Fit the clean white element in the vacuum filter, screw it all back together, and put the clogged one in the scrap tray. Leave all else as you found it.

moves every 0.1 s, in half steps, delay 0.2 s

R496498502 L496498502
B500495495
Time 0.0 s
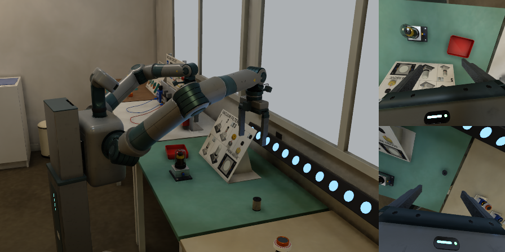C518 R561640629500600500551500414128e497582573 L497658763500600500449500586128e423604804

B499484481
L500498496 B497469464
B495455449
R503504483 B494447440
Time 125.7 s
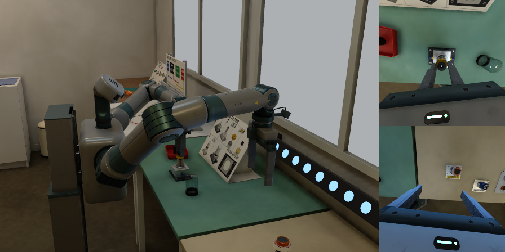C518 R555640544500600500523500403128e477582509 L485692716500600500566500425037e439622787

L498500501500420500463
L498500501500456500500
L500500500500488500500
L500500500500538500500
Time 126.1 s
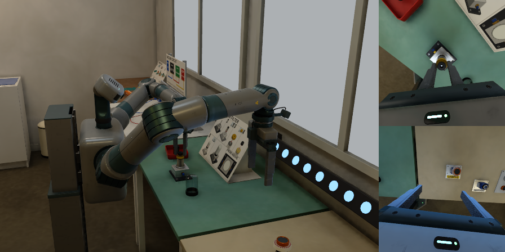C518 R555640544500600500524500403128e477582509 L485692716500600500598500478026e438620787

L500500500500588500500
L500500500500626500500e506518504
L500500500500644500500
L500500500500650500500
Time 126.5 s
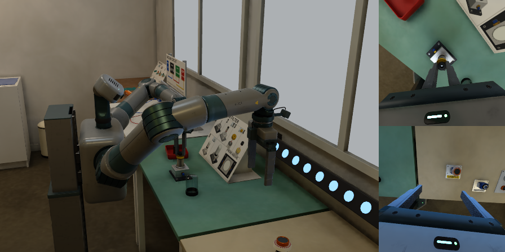C518 R555640544500600500524500403128e477582509 L485692716500600500589500455026e439622787

L500500500500652500500e504518504
L500500500500652500500
L500500500500652500500
L500500500500652500500e507518501
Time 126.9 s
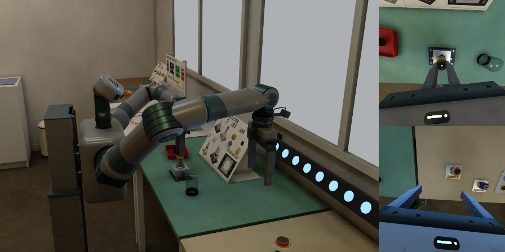C518 R555640544500600500524500403128e477582509 L485692716500600500519500402026e439625787

L499500498500654500500
L499500498500654500500
L499500498500654500500e509518500
L499500498500652500500
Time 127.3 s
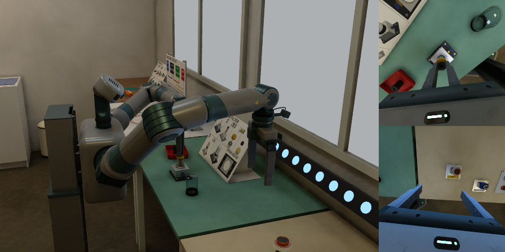C518 R555640544500600500523500403128e477582509 L485692716500600500441500419026e440628788

L499500498500652500500
L499500498500652500500e507518501
L499500498500654500500
L499500498500654500500e507518501
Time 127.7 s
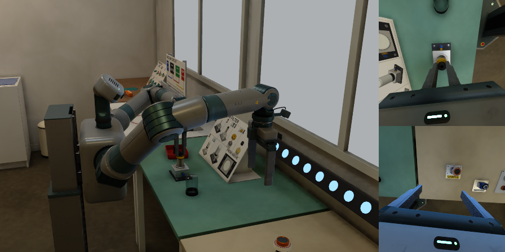C518 R555640544500600500524500403128e477582509 L485692716500600500401500489026e441631788

L499500498500654500500
L499500498500652500500e507518501
L499500498500652500500
L499500498500652500500e506512499
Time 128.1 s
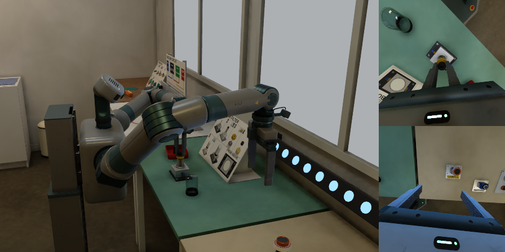C518 R555640544500600500523500403128e477582509 L485692716500600500418500558026e442633788

L499500498500654500500
L499500498500654500500
L497500499500654500500
L497500499500652500500e506518499
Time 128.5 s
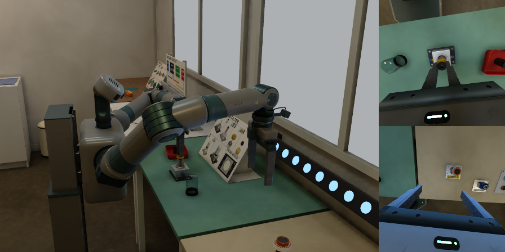C518 R555640544500600500524500403128e477582509 L485692716500600500487500599026e442636788

L497500499500644500500
L497500499500606500500
hold
L498500501500526500500
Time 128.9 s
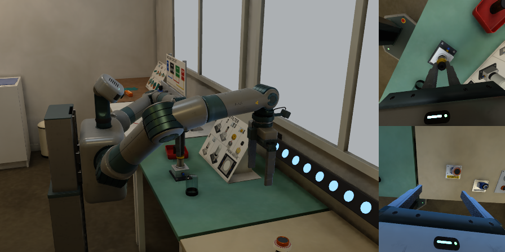C518 R555640544500600500523500403128e477582509 L485692716500600500563500577026e443638788

hold
hold
hold
L498500501500500500511
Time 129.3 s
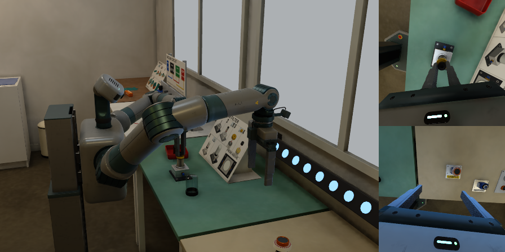C518 R555640544500600500523500403128e477582509 L485692716500600500576500565026e443639788

L498500501500492500500
L498500501500454500500
L499498498500410500500e501486497
L499498498500376500500
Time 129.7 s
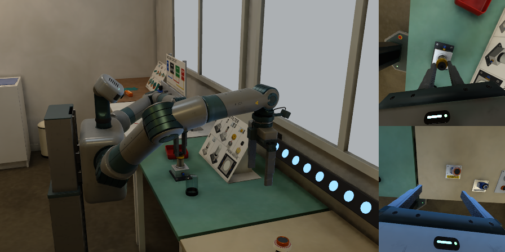C518 R555640544500600500523500403128e477582509 L485693716500600500575500567037e443639788

L497498499500360500500
L497498499500356500500e497482499
L498498501500354500500
L498498501500352500500
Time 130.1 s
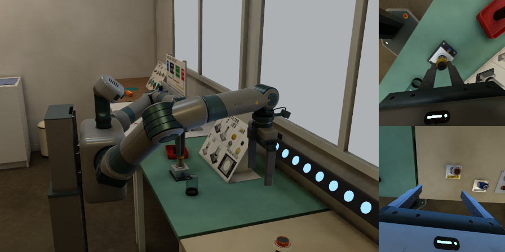C518 R555640544500600500523500403128e477582509 L485693716500600500519500598037e443636788

L497500499500352500500e497484499
L497498499500352500500
L498498501500352500500
L498498501499352498500e492486502
